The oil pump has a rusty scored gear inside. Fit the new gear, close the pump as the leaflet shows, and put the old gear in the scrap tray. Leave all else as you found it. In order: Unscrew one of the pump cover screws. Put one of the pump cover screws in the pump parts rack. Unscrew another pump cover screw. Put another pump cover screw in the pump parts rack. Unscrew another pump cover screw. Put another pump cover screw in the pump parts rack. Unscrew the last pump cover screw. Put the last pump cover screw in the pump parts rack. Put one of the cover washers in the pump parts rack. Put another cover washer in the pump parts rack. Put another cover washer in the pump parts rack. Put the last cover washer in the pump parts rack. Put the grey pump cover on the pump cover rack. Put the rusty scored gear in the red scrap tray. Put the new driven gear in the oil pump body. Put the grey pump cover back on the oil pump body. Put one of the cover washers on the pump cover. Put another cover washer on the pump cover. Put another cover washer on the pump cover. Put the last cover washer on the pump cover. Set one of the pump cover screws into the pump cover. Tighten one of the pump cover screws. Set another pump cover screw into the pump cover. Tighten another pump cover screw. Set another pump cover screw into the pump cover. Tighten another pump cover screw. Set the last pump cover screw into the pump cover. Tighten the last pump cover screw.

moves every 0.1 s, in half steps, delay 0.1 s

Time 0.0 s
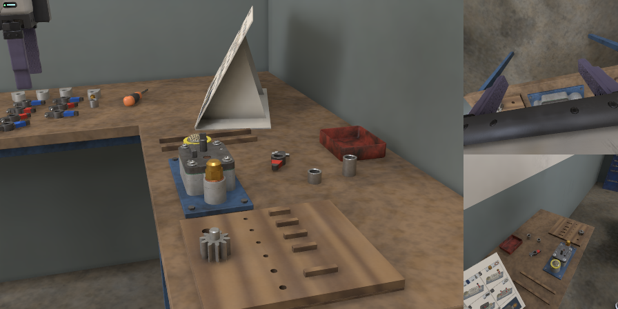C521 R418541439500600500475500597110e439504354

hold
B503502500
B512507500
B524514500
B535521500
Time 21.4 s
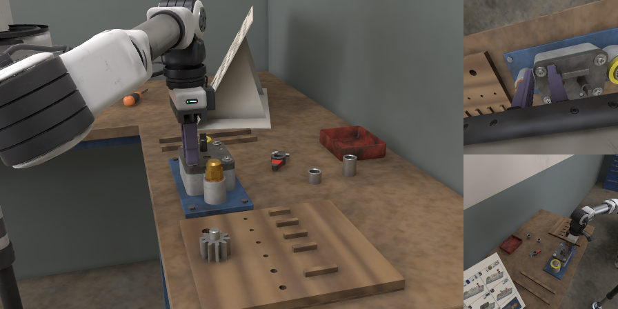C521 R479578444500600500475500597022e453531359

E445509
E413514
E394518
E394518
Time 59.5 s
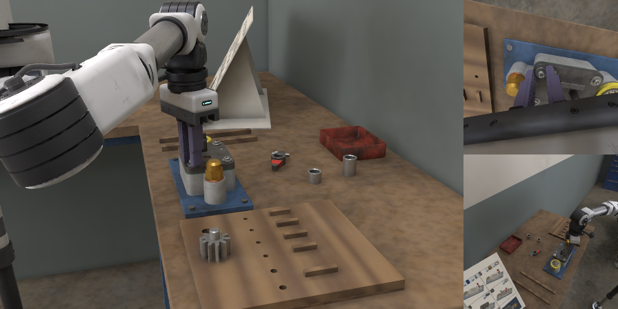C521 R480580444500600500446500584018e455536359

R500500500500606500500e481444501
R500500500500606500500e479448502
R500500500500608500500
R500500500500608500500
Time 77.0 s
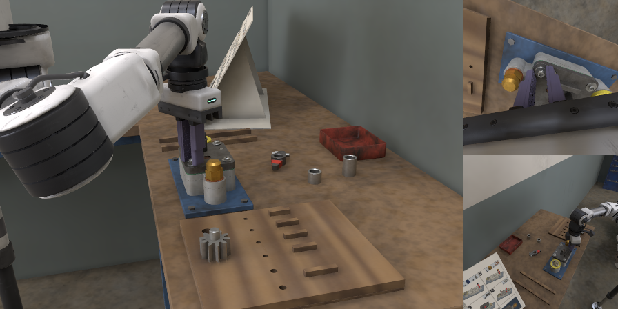C521 R480580445500600499433500574018e456539360

R500498500500604500500e478448496
R500498500500608500500e480450498
R500500500501608498500e480452498
R500500500501606498500e479450500
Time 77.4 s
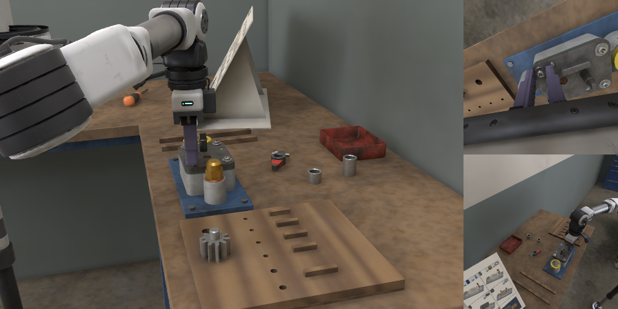C521 R480579445500600499502501600018e453529359

R500500500502606501500e478450504
R500500500502608501500
R500500500500608500500e484466504
R500500500500606500500e493486502
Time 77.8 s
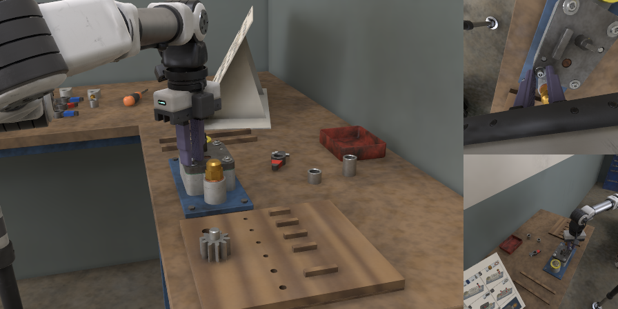C521 R479579444500600500572500569018e448518360

R500500500500606500500e496496499
R500500500500608500500e498498499
R500500500500608500500e503510497
R500500500500608500500e499500498
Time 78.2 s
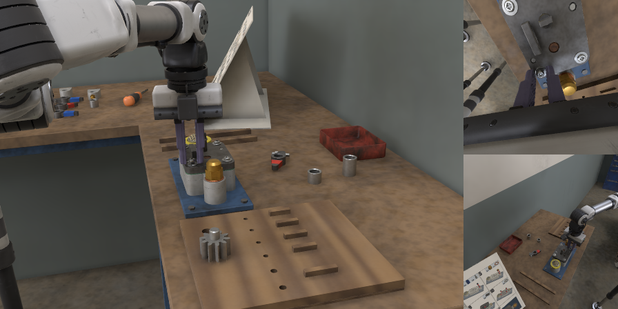C521 R479579445500600500600500498018e447516361

R500500500500608500500e501502498
R500500500500608500500e498494501
R500500500500606500500e500502500
R500500500500606500500e498498499
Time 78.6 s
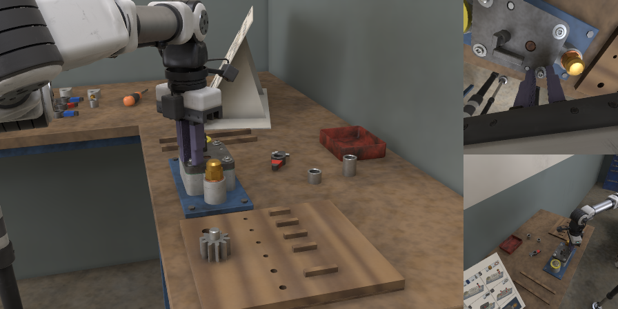C521 R479579445500600500569501428018e447516360

R500500500500608500500e504508499
R500500500500608500500e499496502
R499502502500606500500e502502501
R500500500498606499500e497492503
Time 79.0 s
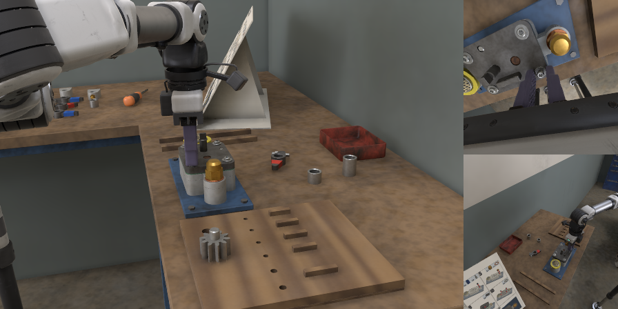C521 R479579445500600501498501400018e447516360

R501500498500608500500e500502500
R501498498500608500500e502504499
R500500500500602500500e504506499
R500500500500590500500e497490503
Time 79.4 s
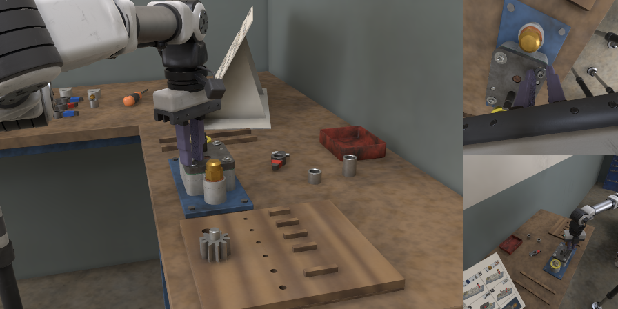C521 R480579445500600500428500430018e447516360

R500500500500572500500e490476506
R500500500500552500500e490474506
R500500500500530500500e493486504
R500500500500512500500
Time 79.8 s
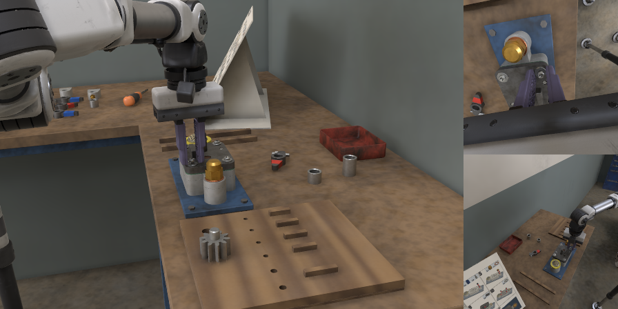C521 R480579445500600500404500472018e446512361

hold
hold
R500500500500500500482
hold
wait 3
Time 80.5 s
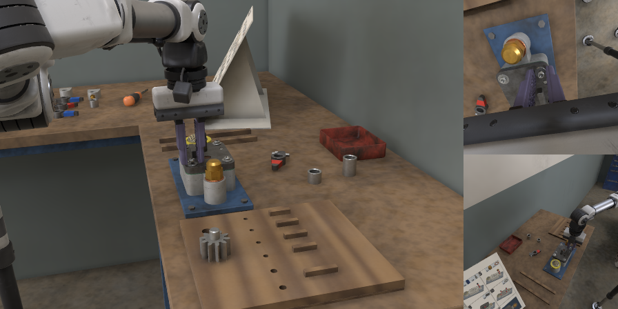C521 R480579445501600500403501474017e445512361

hold
hold
hold
R500500500500498500500
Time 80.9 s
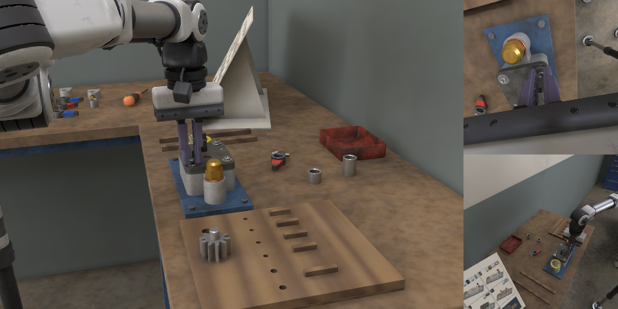C521 R480579445500600500404500474010e445512361

R500498500500488500500
R500498500500476500500
R499498502500454500500
R499498502500434500500
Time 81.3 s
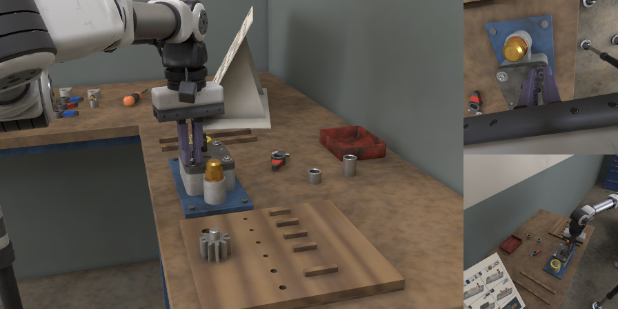C521 R480579445500600500408500462010e446513361

R499498502500414500500
R499498502500400500500e523554492
R500498500500394500500
R500498500500392500500
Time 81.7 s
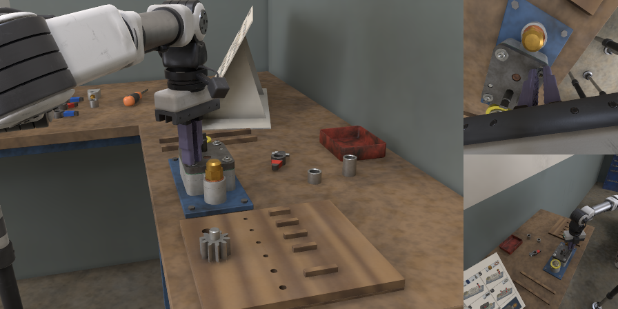C521 R480579445500600500458500409010e451525359

R500498500500392500500
R498498499500394500500
R498498499500394500500
R498498499499392502500e506514502
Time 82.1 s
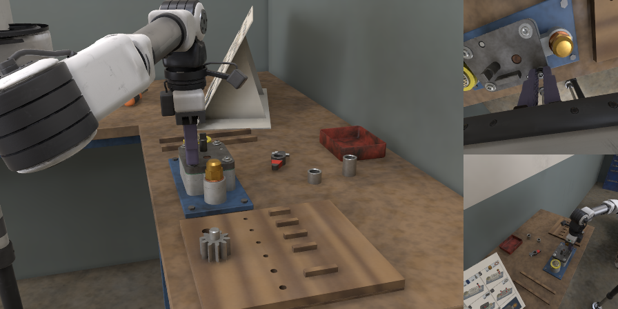C521 R479579445501600500525500403010e454532359

R500498500499392502500e502500501
R500498500500394500500e498490499
R500498500500394500500e504506501
R500500500500392500500e498496499
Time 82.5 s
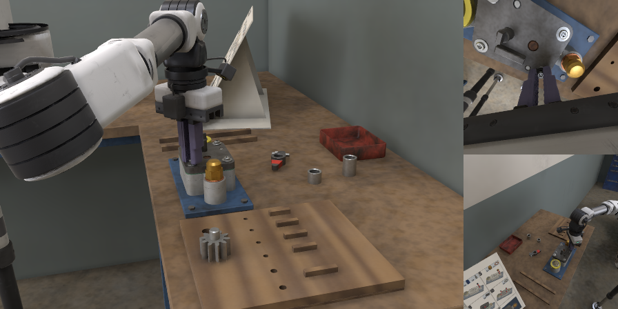C521 R479579445500600500591500458010e455535359

R500500500500392500500e500504500
R500500500500392500500e500498500
R501500498500392500500e500502500
R500500500500394500500e497494497
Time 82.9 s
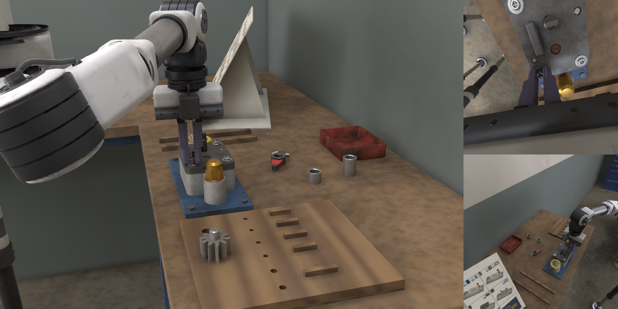C521 R479579445500600500597500526010e455535359

R500500500500394500500e498498499
R500500500500392500500e502506501
R500500500500392500500e500500500
R500500500500392500500e504506501
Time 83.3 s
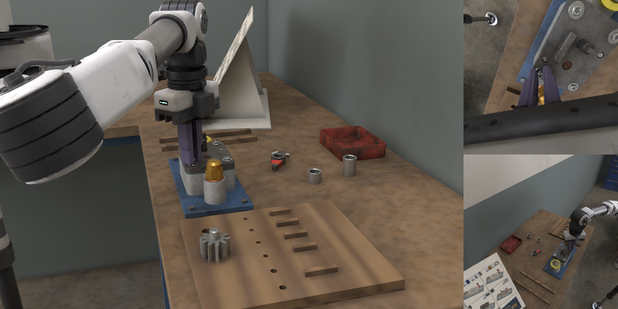C521 R479579445500600500550500587010e455535359

R500500500500392500500e500496500
R500500500500392500500e502502501
R500500500500394500500e496490499
R500502500500396500500e500502500
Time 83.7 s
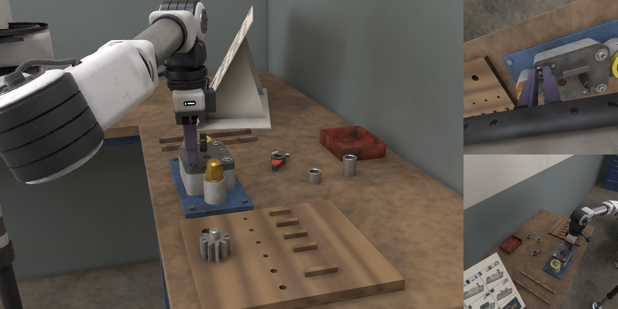C521 R480579445500600500465500594010e455535359

R500500500500404500500e508518502
R500500500500416500500
R502500501500438500500
R500500500500460500500
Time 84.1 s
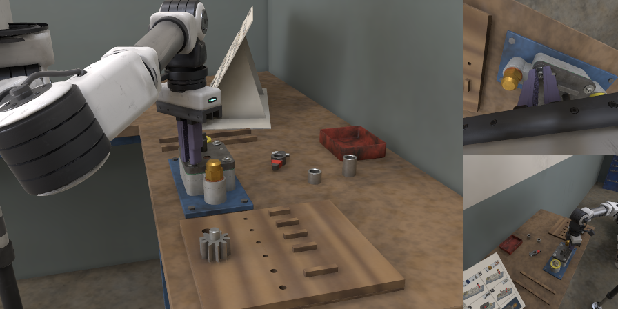C521 R480579445500600500418500557010e456539359

R500498500501480498500
hold
R500496500500498500500
R500496500
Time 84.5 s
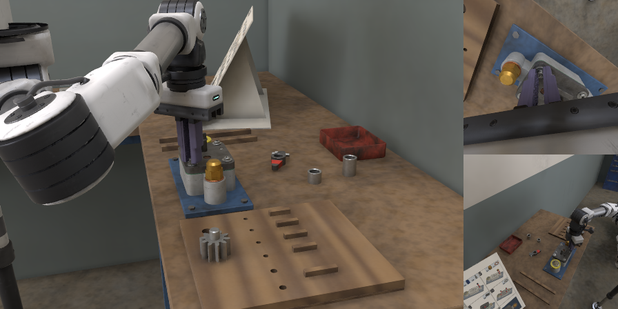C521 R480579445501600500413500549010e457541359

hold
hold
R500496500
R502494501
R502490501
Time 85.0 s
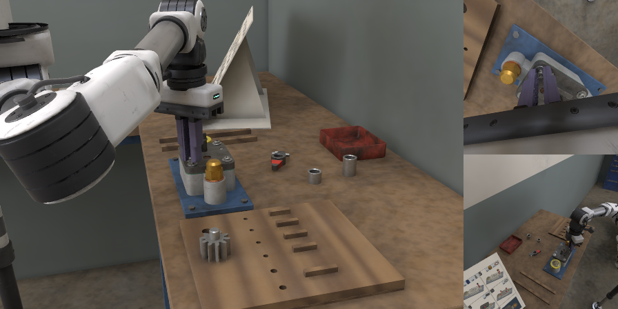C521 R480578445500600500413500549010e457540360

R500486500
R500482500
R500482500
R500484500
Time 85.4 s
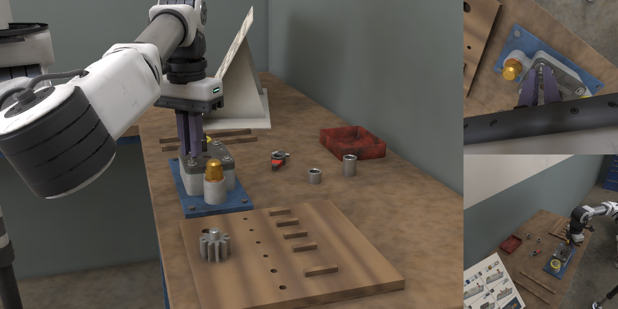C521 R480575445500600500413500549010e457539360

R501486498
R501490498
R500492500
hold
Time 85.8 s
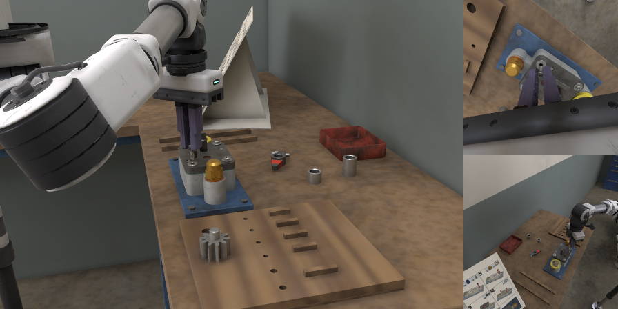C521 R480572445500600500413500549010e457537360

hold
hold
R499494498500504500500
R499484496500508500500
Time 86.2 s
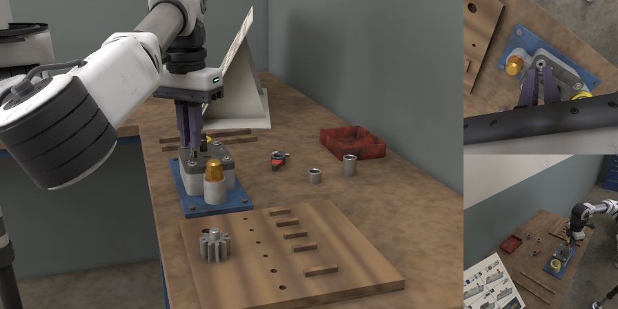C521 R480572445500600500413500549010e457537360

R505472491500512500500
R511466482500518500500
R525470463500526500500e461470485
R538478444500532500500e438458476
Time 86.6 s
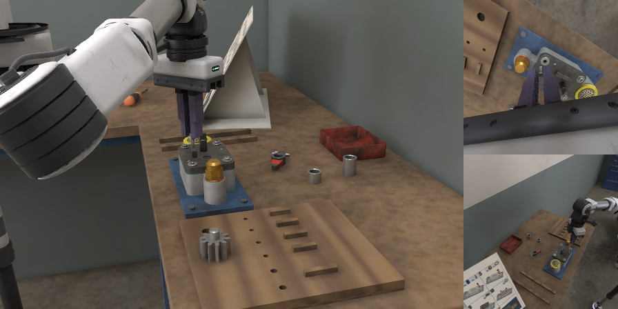C521 R482565440500600500421500561010e453532358

R544490438500534500500e440468477
R547500436500534500500e455490483
R550512439498532499500
R549520443498532499500
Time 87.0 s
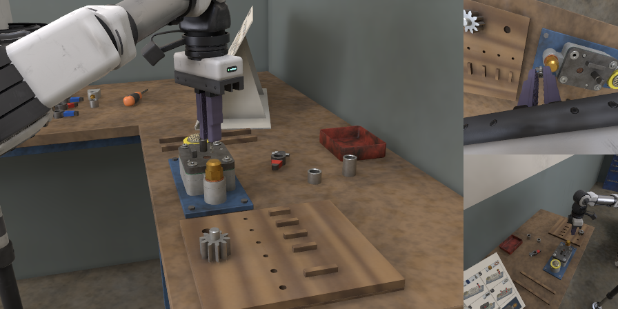C521 R491565428500600500436500577010e444528355

R548532449498534499500
R543546456500534500500
R533560470501532498500
R522568481499532498500
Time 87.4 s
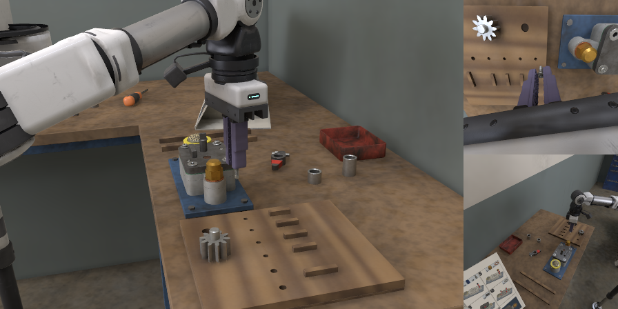C521 R500572418499600500456500590010e441532353

R509560490499526498500
R503546497500520500500
R500528500500512500500
R499516502500506500500
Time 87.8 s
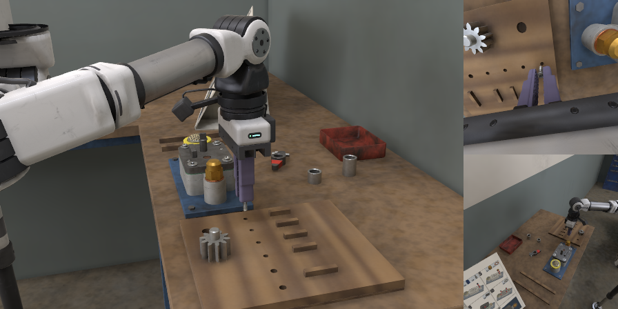C521 R502584416500600500473500596010e439537352

hold
R500502500
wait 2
R501502502
R501504504
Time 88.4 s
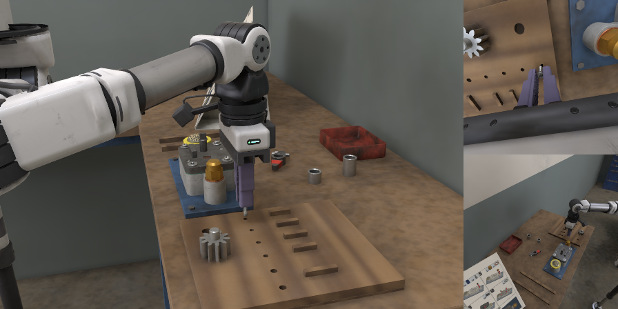C521 R502586416500600500474500597010e439538352

R501504504
R501504502
R500504500500502500500
R500502500
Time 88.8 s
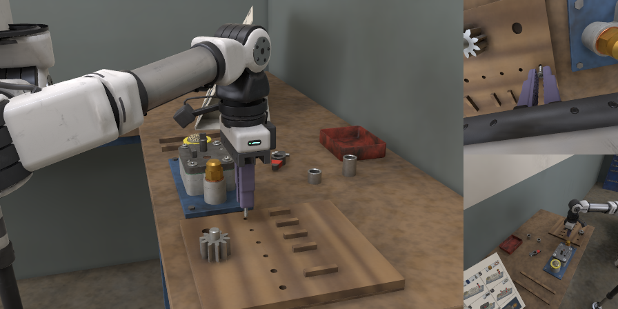C521 R502586417500600500474500597010e440538352

hold
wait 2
R498502499
hold
R500504500
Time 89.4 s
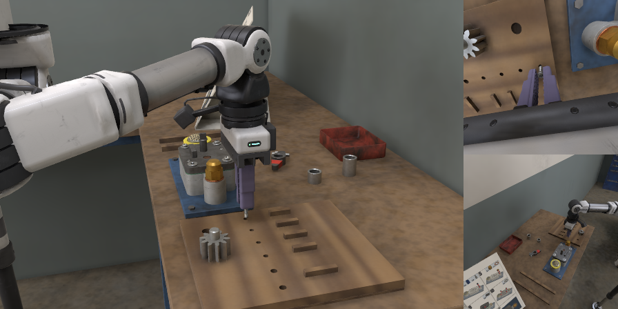C521 R502587417500600500475500597010e440538352

R500504500
R500504500
hold
hold
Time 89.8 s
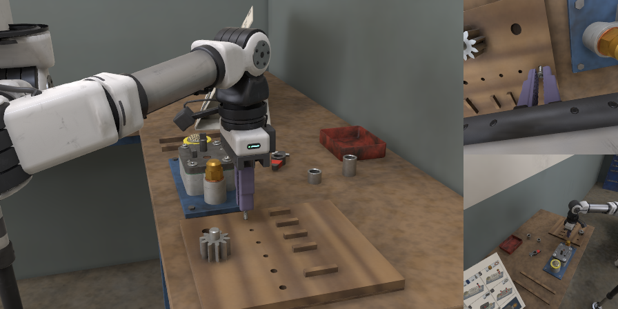C521 R502587417500600500475500597010e440539352

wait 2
R501500498
R501502498
hold
R500502500
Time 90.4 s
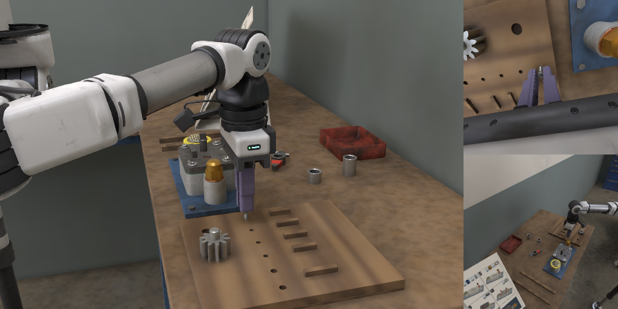C521 R502588417500600500475500597010e440539352

R500504500
R500504500
R500504500
hold
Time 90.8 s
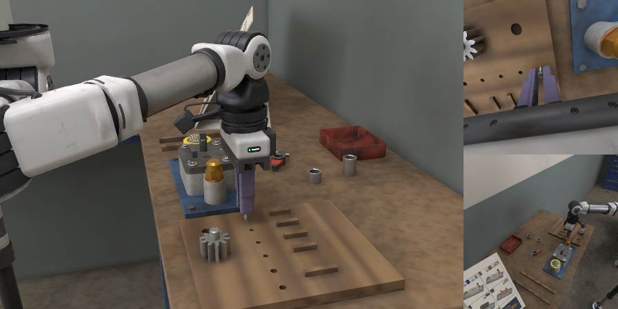C521 R502588417500600500475500597010e440539352

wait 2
R500502500
R500504500
R500506500
R500506500
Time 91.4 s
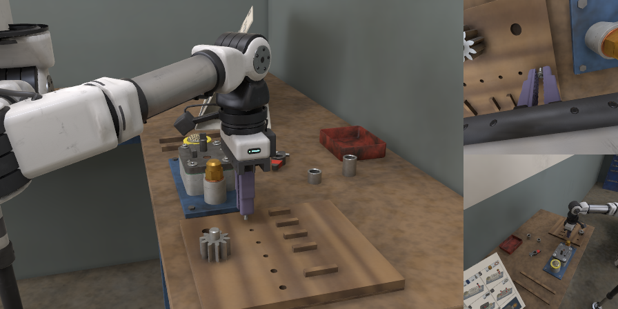C521 R502589417500600500475500597010e440540352

hold
hold
hold
R500500500500500500514
R500500500500500500510
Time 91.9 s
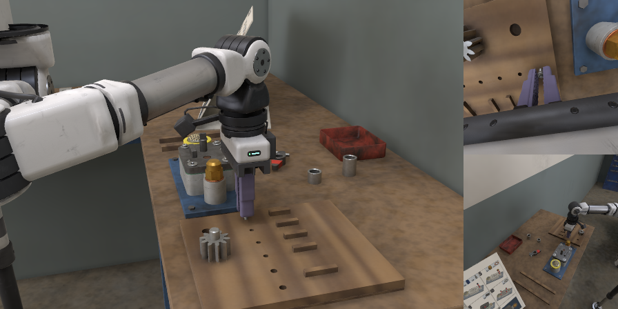C521 R502590417500600500475500597010e440540352

hold
hold
hold
hold
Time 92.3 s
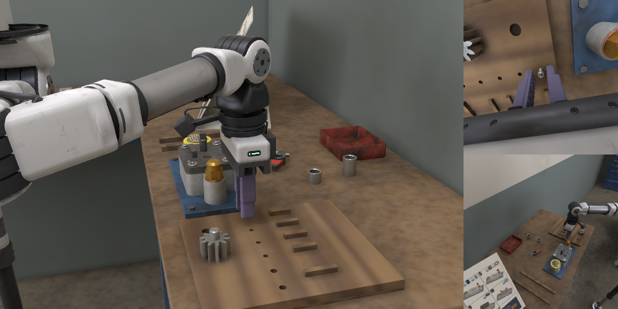C521 R502590417500600500475500597020e440540352

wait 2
R500492500
R499482502500500500503
R500474500
R500470500500502500500
R500468500500520500500
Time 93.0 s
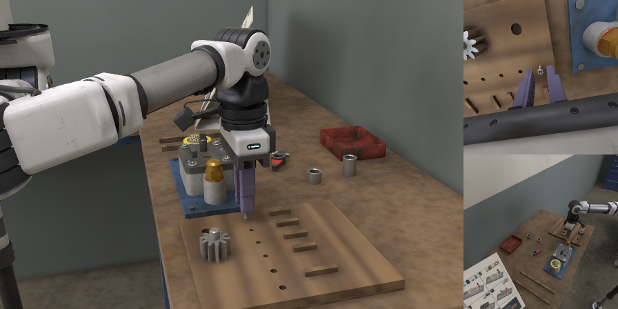C521 R502587417500600500475500597020e440538352

R499468502500542500496
R499468502500570500500
R499468504500594500500e492450506
R495468509500606500500e492444508
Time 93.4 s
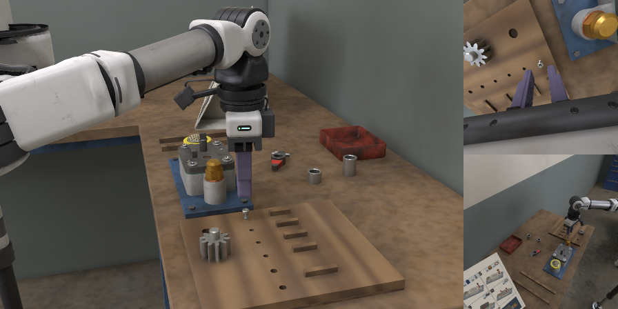C521 R502579417500600500513500599023e439530353

R492470512500608500505e491444510
R491474516500608500500e490444512
R492478521500608500500e491444516
R491482525500608500500e501464513
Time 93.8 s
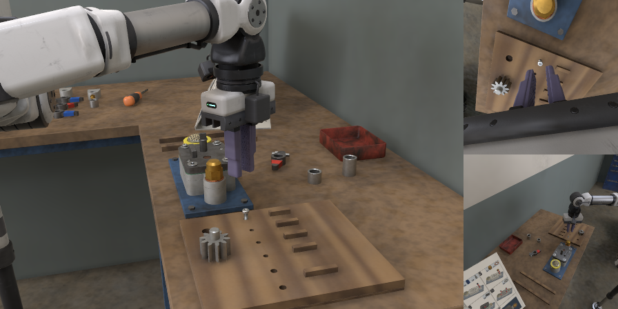C521 R500574419500600499573501568018e438521355

R490484528500608500500e507480510
R491488531501608498500e515498506
R491490531501608498500e517496507
R493492531502608501500e521496508
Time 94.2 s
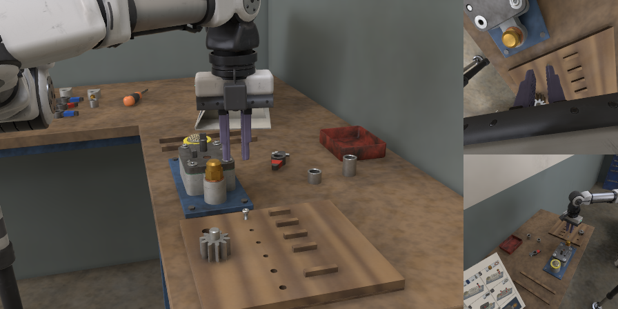C521 R499570425500600499600500496018e439515358

R493494533502608501500e525498509
R493496533500608500500e525502509
R493496531500608500500e524502511
R493498531500608500500e526504511
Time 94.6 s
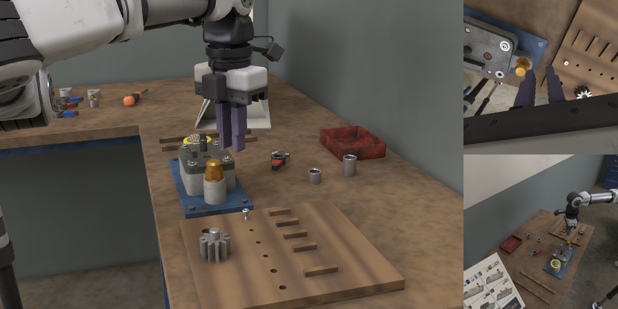C521 R497569432500600500567500426018e444515359

R495500532500608500500e523494513
R495502534500608500500e527498514
R495504534500608500500e530506512
R495506532500608500500e527502514
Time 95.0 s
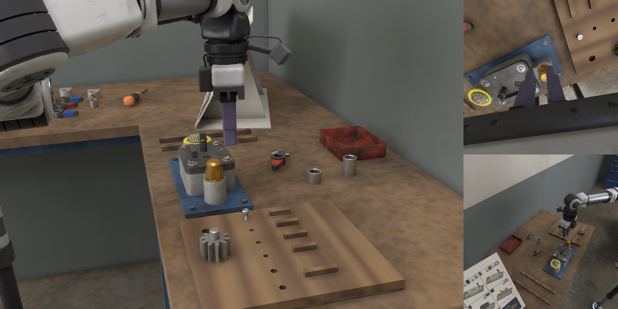C521 R496569440500600500485500401018e451515363

R495506532500608500500e527504514
R494512529500608500500e523500515
R495518526500604500500e524508511
R497526518500584500500e516502509
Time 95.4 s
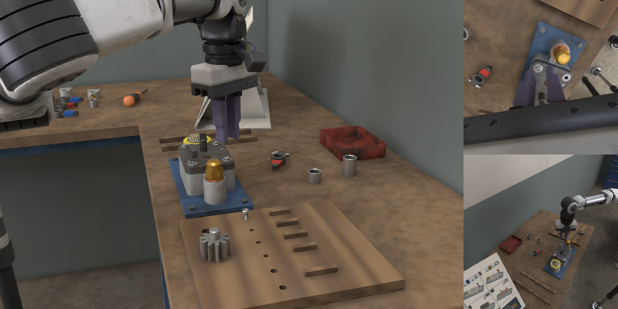C521 R495571447500600500420500441018e456515366

R497530512500560500500e507498506
R498532506500532500500e503500503
R499530502
R500524500
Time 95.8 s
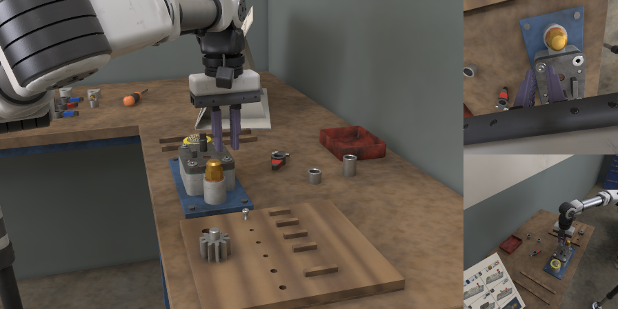C521 R495577449500600500403500474018e458516366

R498516499
hold
R500502500
hold
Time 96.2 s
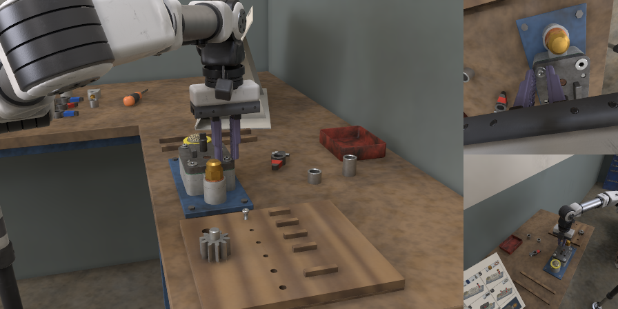C521 R495580449500600500404500474018e458516366

hold
hold
R500502500
hold
hold
R500502500500500500482
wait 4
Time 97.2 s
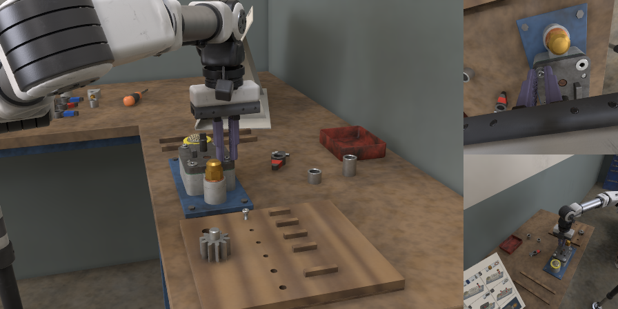C521 R495580449500600500404500474010e458516366

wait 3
R500502500500498500500
R500500500500488500500
R501500498500476500500
R501500498500454500500
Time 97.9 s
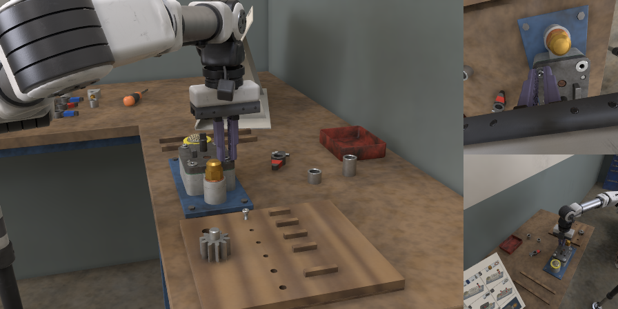C521 R495580449500600500405500468010e458517366

R500500500500432500500
R500500500500412500500
R500500500500398500500
R500500500500392500500e514546496
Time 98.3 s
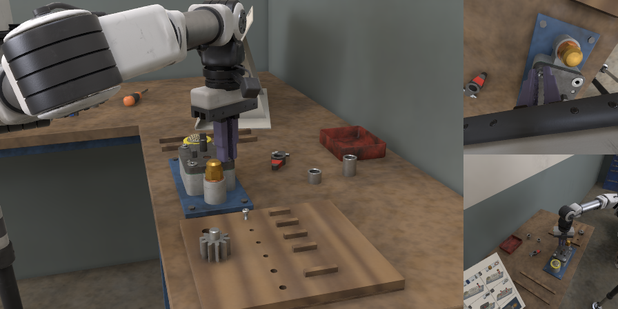C521 R495580449500600500434500424010e460522365

R500500500500390500500
R500500500500390500500
R500500500500390500500
R500500500500392500500
